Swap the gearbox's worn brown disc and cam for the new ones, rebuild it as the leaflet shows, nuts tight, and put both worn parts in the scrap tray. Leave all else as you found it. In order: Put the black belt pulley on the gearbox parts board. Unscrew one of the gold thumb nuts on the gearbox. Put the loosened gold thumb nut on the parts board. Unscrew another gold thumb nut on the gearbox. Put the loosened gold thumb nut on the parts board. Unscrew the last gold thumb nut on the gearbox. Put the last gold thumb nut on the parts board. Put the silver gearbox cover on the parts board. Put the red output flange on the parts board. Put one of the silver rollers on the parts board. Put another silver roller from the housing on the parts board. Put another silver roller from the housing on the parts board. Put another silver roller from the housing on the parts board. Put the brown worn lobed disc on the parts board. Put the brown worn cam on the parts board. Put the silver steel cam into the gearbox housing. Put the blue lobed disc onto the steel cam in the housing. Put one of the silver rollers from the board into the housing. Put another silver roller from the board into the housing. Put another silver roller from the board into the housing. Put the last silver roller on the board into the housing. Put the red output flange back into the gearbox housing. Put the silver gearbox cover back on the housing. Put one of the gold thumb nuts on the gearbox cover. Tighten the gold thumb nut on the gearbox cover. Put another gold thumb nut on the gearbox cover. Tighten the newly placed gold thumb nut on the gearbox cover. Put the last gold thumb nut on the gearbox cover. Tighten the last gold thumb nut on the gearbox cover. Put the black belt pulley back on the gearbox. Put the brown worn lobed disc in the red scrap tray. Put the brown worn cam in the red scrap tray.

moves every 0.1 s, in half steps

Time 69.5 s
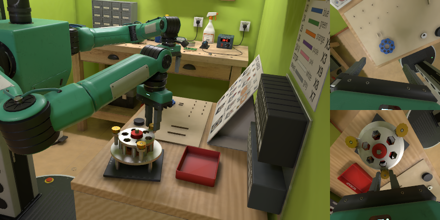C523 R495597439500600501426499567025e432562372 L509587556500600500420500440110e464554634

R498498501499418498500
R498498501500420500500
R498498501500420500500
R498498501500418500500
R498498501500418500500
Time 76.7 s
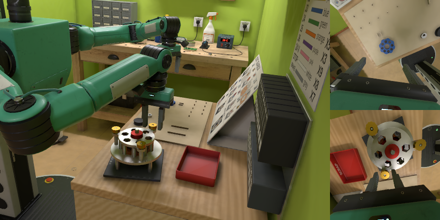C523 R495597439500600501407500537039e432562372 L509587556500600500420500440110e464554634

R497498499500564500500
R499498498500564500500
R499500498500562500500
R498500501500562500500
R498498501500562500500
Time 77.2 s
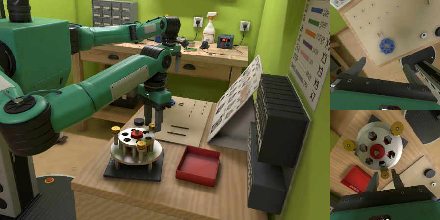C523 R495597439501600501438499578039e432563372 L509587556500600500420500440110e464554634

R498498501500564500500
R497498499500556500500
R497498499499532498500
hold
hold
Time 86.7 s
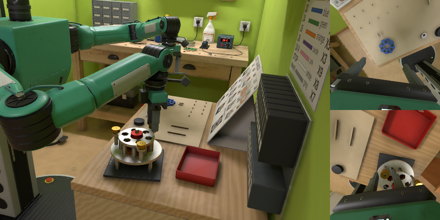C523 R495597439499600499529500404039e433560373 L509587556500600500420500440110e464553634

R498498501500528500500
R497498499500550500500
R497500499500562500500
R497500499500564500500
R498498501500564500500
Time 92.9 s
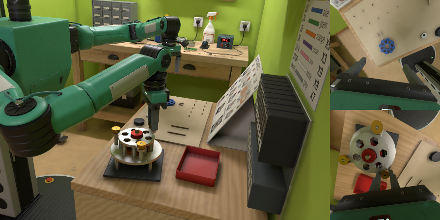C523 R495597439501600501469500595025e432563373 L509587556500600500420500440110e464553634

R497498499500436500500
R497498499500422500500
R497498499500418500500
R497498499500418500500
R497498499500418500500
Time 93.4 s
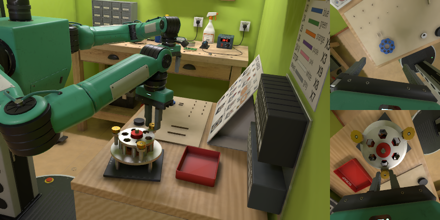C523 R495597439500600502416500555025e432563372 L509587556500600500420500440110e464553634

R497498499500418500500
R497498499500418500500
R497498499500418500500
R497498499500418500500
R497498499500418500500
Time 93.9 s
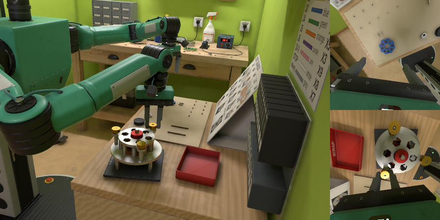C523 R495596439499600502401500483025e433562373 L509587556500600500420500440110e464553634

R497498499500420500500
R497498499500420500500
R497498499499418498500
R497498499499418498500
R497498499500418500500
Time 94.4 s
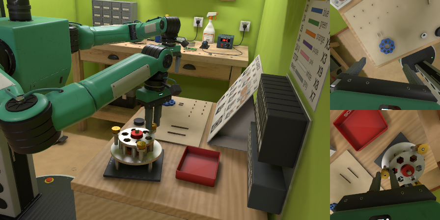C523 R495596439499600501439500421025e433562373 L509587556500600500420500440110e464553634

R497498499500418500500
R497498499500418500500
R497498499500418500500
R497498499500418500500
R497498499500426500500
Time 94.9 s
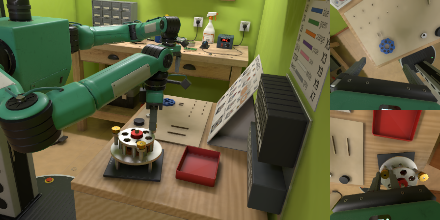C523 R495596439499600500510500400025e433561373 L509587556500600500420500440110e464553634

R497498499500456500500
R497498499500484500500
hold
hold
hold
hold
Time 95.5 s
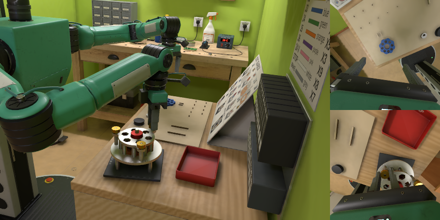C523 R495596439499600499529500404025e433561373 L509587556500600500420500440110e464553634

Re500490500
R497496499
R497498499
hold
hold
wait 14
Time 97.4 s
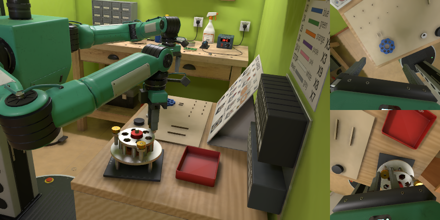C523 R495596439499600499529500404025e433560373 L509587556500600500420500440110e464552634

R497498499500500500515
R497498499500500500514
hold
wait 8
R498498501500500500497
hold
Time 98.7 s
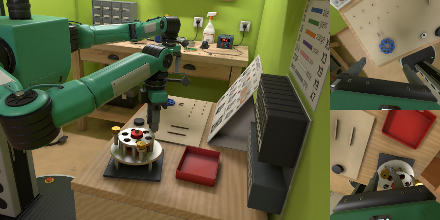C523 R495596439499600499529500404036e433560373 L509587556500600500420500440110e464552634

R497498499500500500497
hold
R497498499500500500497
hold
R498500501500500500497
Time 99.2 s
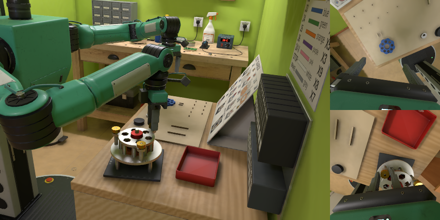C523 R495596439498600499529500404030e433559373 L509587556500600500420500440110e464552634

hold
R497498499500500500497
hold
R497498499499500498497
hold
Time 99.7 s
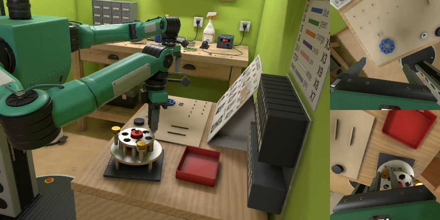C523 R495596439499600499529500404025e433560373 L509587556499600500420500440110e464552635

hold
R497498499500500500497
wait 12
R497498499500500500514
hold
hold
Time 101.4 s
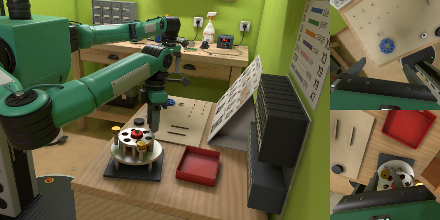C523 R495596439499600499529499404039e433560373 L509587556500600500420500440110e464552634

hold
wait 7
R498498501500508500500
R498498501500530500500
R497498499499552498500
R497500499499562498500
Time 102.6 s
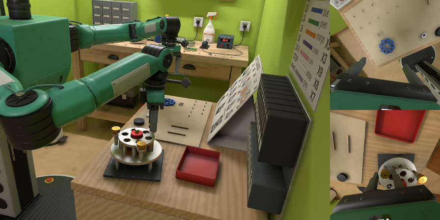C523 R495596439499600499503499400039e433560373 L509587556499600500420500440110e464552634

R497500499500564500500
R498498501500564500500
R498498501500564500500
R497498499499562498500
R497498499499562498500
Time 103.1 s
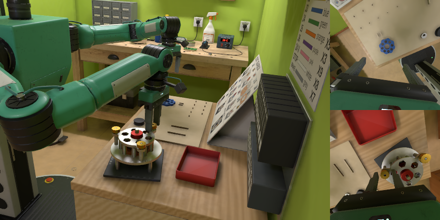C523 R495597439499600499448499415039e433560373 L509587556499600500420500440110e464552634

R497498499500562500500
R498498501500564500500
R500498500500564500500
R497498499500562500500
R497498499499562498500
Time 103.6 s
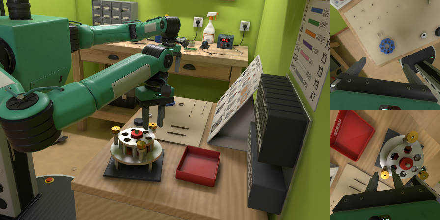C523 R495597439498600500410498457039e433561373 L509587556499600500420500440110e464552634

R497498499497564499500
R497498499498564501500
R497498499500562500500
R497498499500562500500
R497500499499564498500
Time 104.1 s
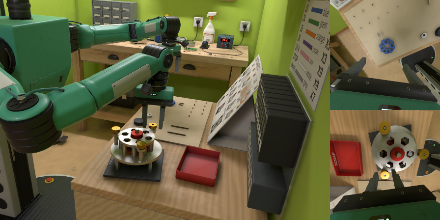C523 R495596439498600499401498514039e433562373 L509587556500600500420500440110e464552634

R498500501499564498500
R498498501500562500500
R498498501500562500500
R496498499500564500500
R496498499499564498500
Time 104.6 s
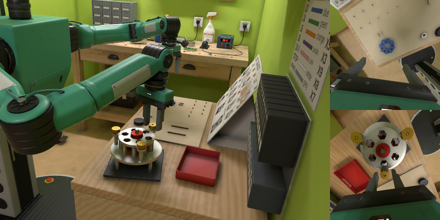C523 R495597439498600500421499562039e433563373 L509587556499600500420500440110e464552634

R497498499497562499500
R498498501498562501500
R498498501500564500500
R499500498500556500500
R499500498500532500500
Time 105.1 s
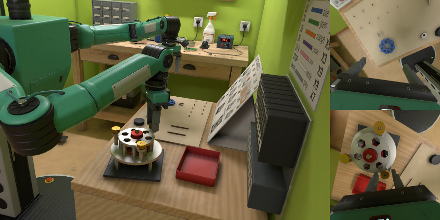C523 R495597439498600500469500595039e433563374 L509587556500600500420500440110e464552634

hold
hold
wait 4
R497498499499500498497
hold
R497498499500500500497
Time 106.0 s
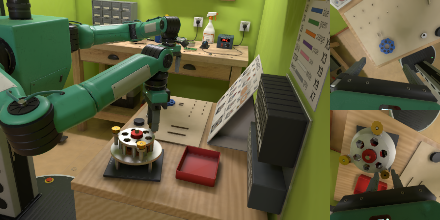C523 R495597439499600500471500596036e433563373 L509587556500600500420500440110e464552634

hold
R498498501500500500497
hold
R497498499500500500497
hold
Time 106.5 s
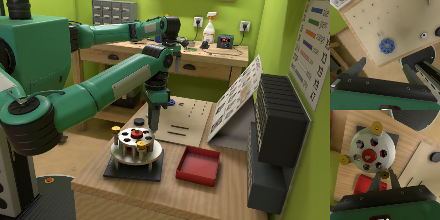C523 R495596439499600499471500596027e433563374 L509587556500600500420500440110e464552634

R497498499500500500497
hold
R497498499500500500497
hold
R497498499500500500497
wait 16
R497498499500496500500
R497498499502484499500
R497498499502474499500
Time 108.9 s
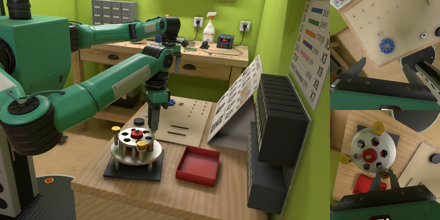C523 R495596439499600500466500594025e433563374 L509587556500600500420500440110e464552634

R497498499500470500500
R497498499500468500500
R498498501500468500500
R498498501500468500500
R497498499500468500500
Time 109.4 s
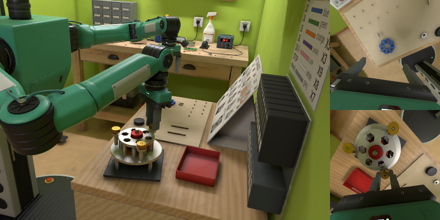C523 R495596439499600499441500581025e433563374 L509587556500600500420500440110e464552634

R497498499500468500500
R497498499500468500500
R498498501502468499500
R498498501502470499500
R498498501500470500500
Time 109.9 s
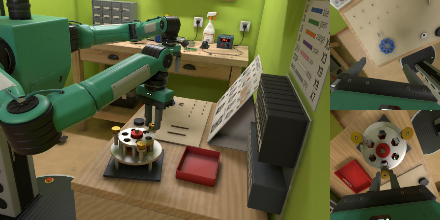C523 R495596439499600500420499560025e433563373 L509586556500600500420500440110e464552634

R497498499500468500500
R497498499501468502500
R497498499501468502500
R498498501500468500500
R498498501500470500500
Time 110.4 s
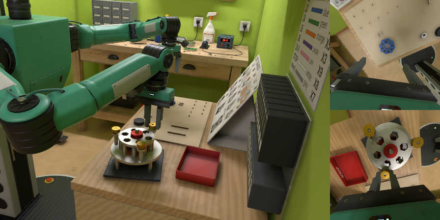C523 R495596439499600499406499535025e433562373 L509587556500600500420500440110e464552634

R498498501502474499500
R498498501502484499500
hold
hold
R497498499500490500500
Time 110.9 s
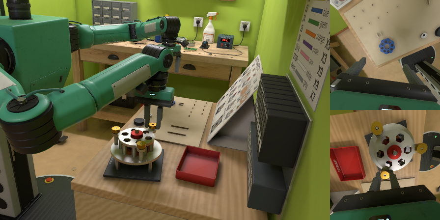C523 R495596439499600500403499523025e433562373 L509587556500600500420500440110e464552634

R497498499500462500500
R497498499500438500500
R497498499500426500500
R498498501501424502500
R498498501501424502500
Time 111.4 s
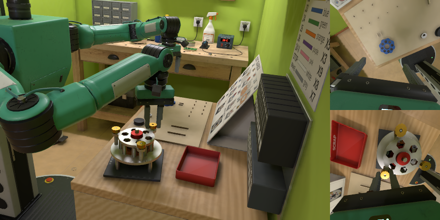C523 R495596439499600499404498471025e433562373 L509587556500600500420500440110e464552635

R498498501502424499500
R497498499502424499500
R497498499501424502500
R497498499501424502500
R497498499500424500500
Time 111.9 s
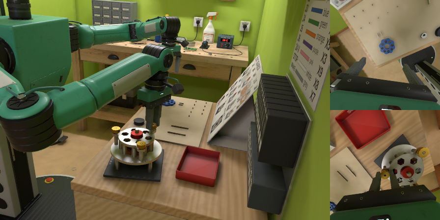C523 R495596439499600499446499416025e433561373 L509587556500600500420500440110e464552635

R497498499502424499500
R497498499502424499500
R497498499500424500500
R498498501500424500500
R498498501501434502497
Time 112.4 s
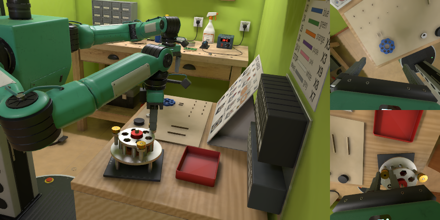C523 R495596439499600499512499401025e433560373 L509587556500600500420500440110e464552635

R497498499500460500500
hold
hold
hold
hold
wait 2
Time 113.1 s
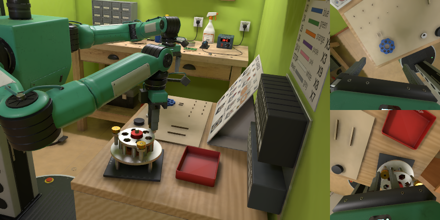C523 R495596439499600499529499404025e433560373 L509587556500600500420500440110e464552635

R497496499e502490499
Le503500497
R497494499
R497498499e503506503 L497498499e503504497
hold
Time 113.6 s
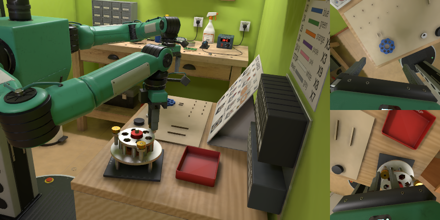C523 R495596439500600499529499404025e433558373 L508587556500600500420500440110e464553634

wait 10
R497500499
hold
hold
hold
hold
R497498499500500500514
hold
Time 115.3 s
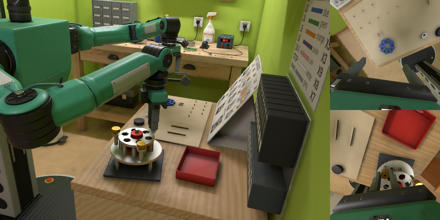C523 R495596439499600499529499404026e433559373 L509587556500600500420500440110e464554634

hold
hold
hold
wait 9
R497498499500510500500
R497498499500534500500
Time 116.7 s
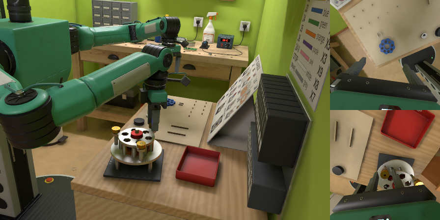C523 R495596439499600499527499404039e433559373 L509587556500600500420500440110e464554634

R498500501499554498500
R498500501499562498500
R497498499500562500500
R497498499500562500500
R497498499500564500500
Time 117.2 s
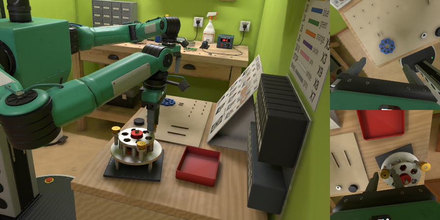C523 R495596439499600499468499405039e433559373 L509587556500600500420500440110e464554634

R497498499500564500500
R497498499500564500500
R498500501499562498500
R498500501497562499500
R498498501498562501500
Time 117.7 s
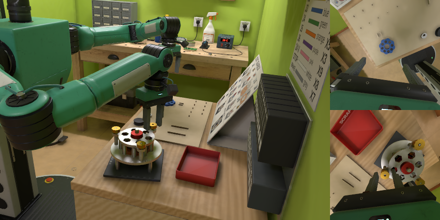C523 R495596439499600498421498438039e433560373 L509587556500600500420500440110e464554634

R497498499500564500500
R497498499499564498500
R497498499499564498500
R498498501500562500500
R497498499500562500500
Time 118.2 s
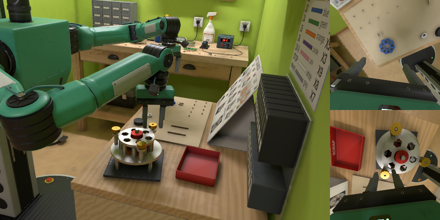C523 R495596439498600499401498486039e433560373 L509587556500600500420500440110e464554634

R497498499500562500500
R497498499499564498500
R498498501499564498500
R498498501499562498500
R498498501500562500500
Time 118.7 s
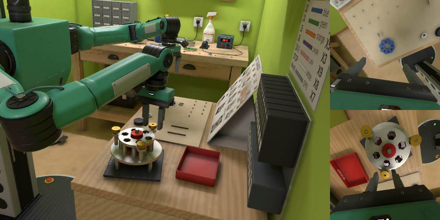C523 R495596439499600499412499548039e433561373 L509587556500600500420500440110e464554634

R497498499500564500500
R497498499500564500500
R497498499498562501500
R497498499498562501500
R498500501499564498500
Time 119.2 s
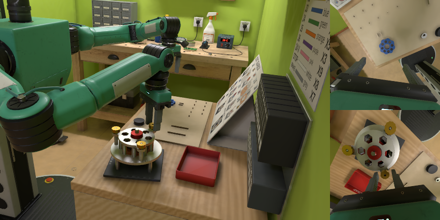C523 R495596439498600500453499588039e434561373 L509587556500600500420500440110e464554634

R497500499499554498500
R497498499500530500500
hold
hold
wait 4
R498498501500500500497
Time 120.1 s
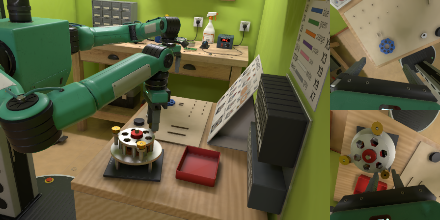C523 R495596439498600500471499596039e433561373 L509587556500600500420500440110e464554634

hold
R497498499500500500497
hold
R497500499499500498497
hold
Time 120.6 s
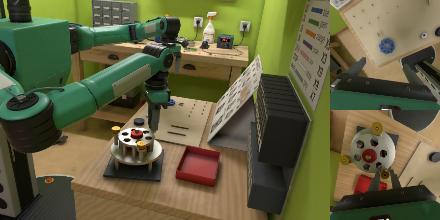C523 R495596439498600500471500596030e433561373 L509587556500600500420500440110e464554634

R497498499500500500497
hold
R498498501500500500497
hold
R498498501500500500497
hold
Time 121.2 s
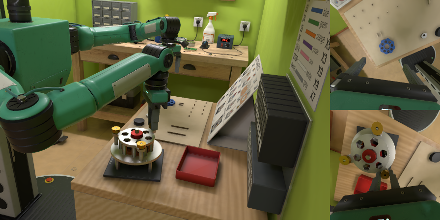C523 R495596439498600500471500596025e433561373 L509587556499600500420500440110e464554634

hold
R497498499500500500497
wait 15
R498498501502488499500
R498498501502456499500
R497498499500430500500
R497498499500420500500
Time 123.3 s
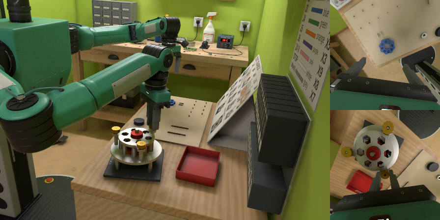C523 R495596439498600499446500584025e433561373 L509587556500600500420500440110e464554634

R497498499502418499500
R498498501503418501500
R498498501501418502500
R498498501500418500500
R497498499502418499500
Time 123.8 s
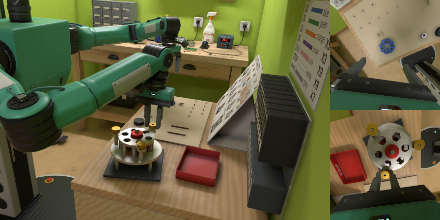C523 R495596439499600499403499524025e434561373 L509587556500600500420500440110e464554634

R497498499503418501500
R497498499501420502500
R497498499500420500500
R497498499500418500500
R497498499501418502500
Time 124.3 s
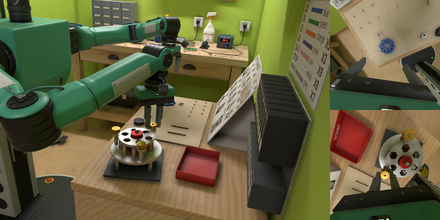C523 R495596439499600499412498452025e433561373 L509587556500600500420500440110e464554634

R498498501501418502500
R498498501503418501500
R497498499502418499500
R497498499500418500500
R497498499500418500500
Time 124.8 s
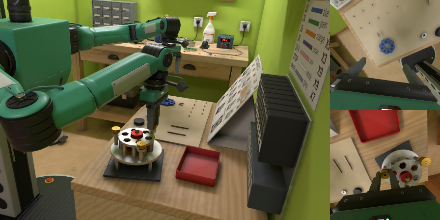C523 R495596439499600499461499408025e433561373 L509587556500600500420500440110e464554634

R497498499501420502500
R498498501501420502500
R498498501500430500500
R497498499502460499497
hold
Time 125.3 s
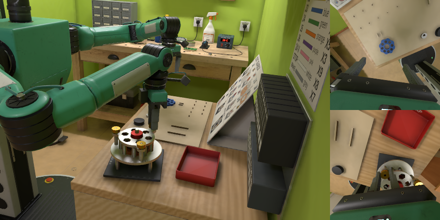C523 R495596439499600499529499404025e433560373 L509587556500600500420500440110e464554634

hold
hold
hold
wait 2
R497496499e500488500
hold
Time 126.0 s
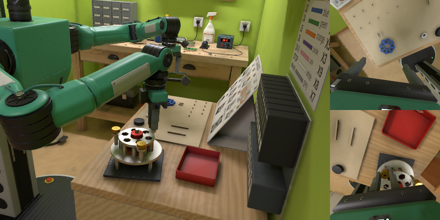C523 R495596439499600499529500404024e433560373 L509587556499600500420500440110e464553634

R497498499e503504501
hold
hold
hold
hold
hold
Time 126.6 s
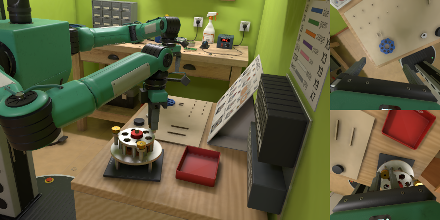C523 R495596439499600499529500404024e433560373 L509587556500600500420500440110e464554634

hold
hold
hold
hold
hold
hold
hold
hold
hold
hold
hold
R497498499500500500515
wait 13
